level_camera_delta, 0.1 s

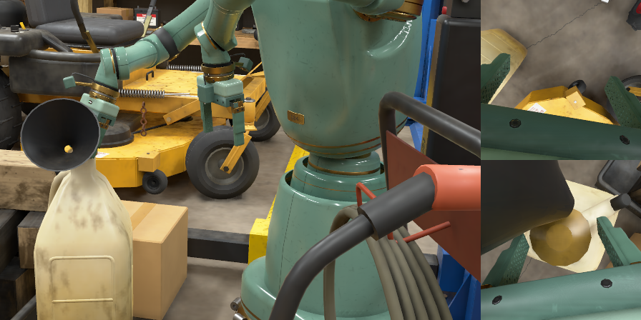R -351 435 1488, -33 91 -25, -60 0 80, 80. L -23 356 1373, 10 99 8, 57 1 -82, 110. Camera 1054, 1 29 96, 100 -4 0

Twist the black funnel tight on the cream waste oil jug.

R499500500500500499500 L500500500
